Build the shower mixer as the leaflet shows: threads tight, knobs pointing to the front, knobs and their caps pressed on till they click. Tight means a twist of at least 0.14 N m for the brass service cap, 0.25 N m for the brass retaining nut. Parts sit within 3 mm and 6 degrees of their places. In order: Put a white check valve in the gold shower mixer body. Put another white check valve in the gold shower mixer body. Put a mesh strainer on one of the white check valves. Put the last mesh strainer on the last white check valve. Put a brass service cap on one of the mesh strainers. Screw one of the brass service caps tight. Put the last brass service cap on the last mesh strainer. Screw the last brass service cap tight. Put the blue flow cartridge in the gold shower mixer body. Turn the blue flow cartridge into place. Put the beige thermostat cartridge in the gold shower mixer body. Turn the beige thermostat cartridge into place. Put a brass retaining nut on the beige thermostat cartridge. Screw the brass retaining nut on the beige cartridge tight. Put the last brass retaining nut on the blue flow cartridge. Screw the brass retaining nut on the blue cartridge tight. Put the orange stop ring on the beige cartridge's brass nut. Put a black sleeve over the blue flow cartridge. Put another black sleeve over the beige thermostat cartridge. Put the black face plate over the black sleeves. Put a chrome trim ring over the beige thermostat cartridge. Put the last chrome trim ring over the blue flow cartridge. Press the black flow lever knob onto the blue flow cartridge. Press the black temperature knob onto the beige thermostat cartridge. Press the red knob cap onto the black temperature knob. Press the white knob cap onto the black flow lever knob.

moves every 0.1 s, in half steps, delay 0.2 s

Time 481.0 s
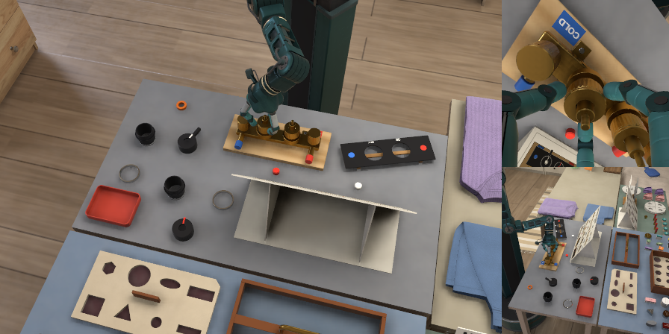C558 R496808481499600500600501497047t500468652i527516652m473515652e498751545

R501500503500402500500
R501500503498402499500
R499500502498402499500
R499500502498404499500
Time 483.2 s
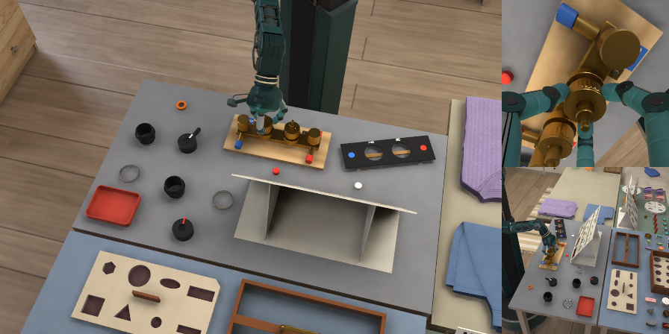C558 R496809481500600500531500595039t500472652i524514652m477513652e496749564

R500500500500556500500t500512496i487492494m514491494
R500500500502556501500i486492494
R500500500502556501500
R500500500500556500500t500513495m515491493
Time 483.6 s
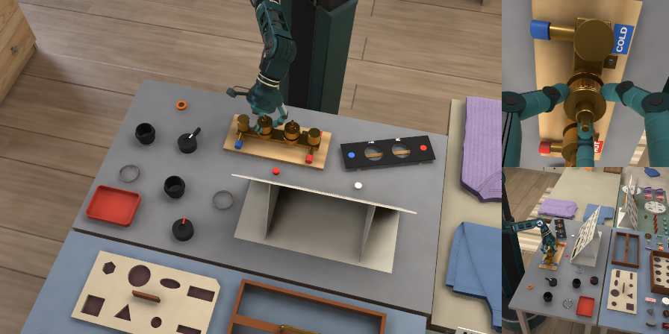C558 R496809481500600500565500576038t500472652i524514652m477513652e495750560

R502500501500556500500i485491493m515491493
R502500501500556500500m515490493
R502500501502556501500m516490493
R502500501502556501500t500514495i485491493
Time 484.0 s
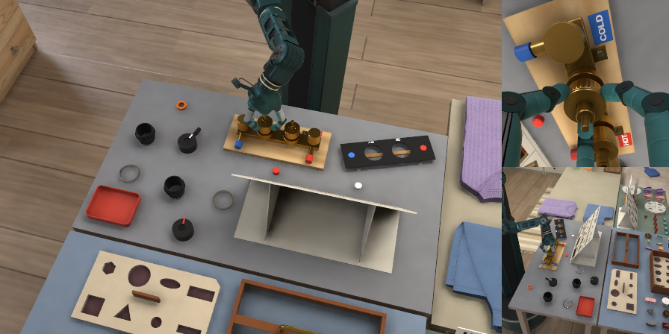C558 R496809481500600500590500544038t500472652i524514652m477513652e496751553

R500500500500556500500m516490492
R499498502500544500500
hold
R500500500503506499500
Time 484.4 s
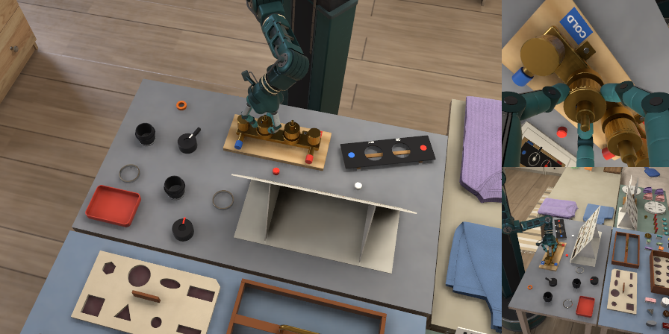C558 R496809481499600499600501505038t500472652i524514652m477513652e498751546

hold
hold
Rt500507498i492495497m508495497
Rt500499500i499500500m501500500
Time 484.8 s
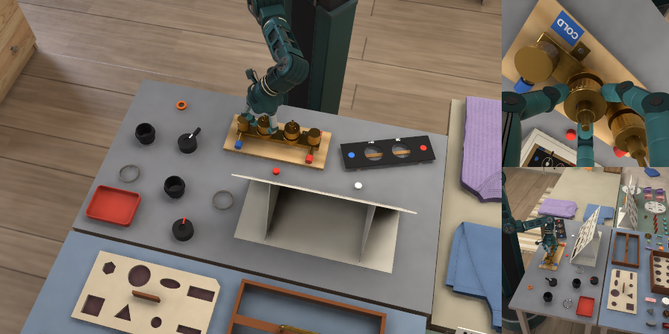C558 R496809481500600500600500495038t500472652i524514652m477513652e498751544

Ri501500500m499500500
Rt500499500i501501500m499501500
Rt500498500i502501500m498501500
Rt500497500i502501500m498501500
Rt500497500i502501500m498501500
Rm497502500
Ri501501500
